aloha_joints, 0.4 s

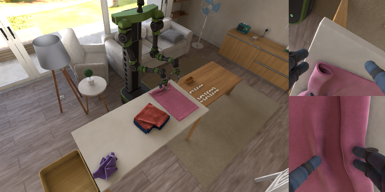R joints -26 11 94 -20 -71 -149, 547 -41 819, -2 0 -100, -100 7 2, 50, tips 0 -34 145, 12 33 147, -12 33 147. L joints 5 -5 110 6 -66 -154, 503 180 821, 7 -37 -93, 92 39 -9, 89, tips 0 54 146, 12 -53 147, -12 -53 147. Torso joints 608. Base. Camera 1375 -1081 2140, -49 45 -75, 62 78 5
[0.084, -0.086, 1.921, 0.110, -1.146, -2.679, 0.71, 0.000, 0.054, 0.146, 0.012, -0.053, 0.147, -0.012, -0.053, 0.147, -0.461, 0.190, 1.638, -0.354, -1.242, -2.601, 0.39, 0.000, -0.034, 0.145, 0.012, 0.033, 0.147, -0.012, 0.033, 0.147, 0.608, 0.000, 0.000, 0.000]

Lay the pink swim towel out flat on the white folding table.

[0.084, -0.086, 1.921, 0.109, -1.145, -2.679, 0.71, 0.000, 0.054, 0.146, 0.012, -0.053, 0.147, -0.012, -0.053, 0.147, -0.460, 0.191, 1.636, -0.361, -1.224, -2.599, 0.40, 0.000, -0.035, 0.145, 0.012, 0.033, 0.147, -0.012, 0.033, 0.147, 0.608, 0.000, 0.000, 0.000]
